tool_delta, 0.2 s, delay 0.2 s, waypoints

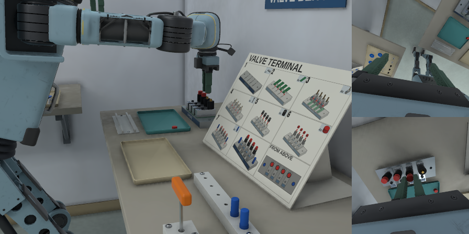R 110 265 1270, 0 100 0, 26 0 -97, 17. L -312 -9 1492, 0 100 0, 44 0 -90, 110. Base. Camera 381, 0 28 96, 100 1 0

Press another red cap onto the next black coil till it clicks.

R499499504500500500492 L500500500 B500500500
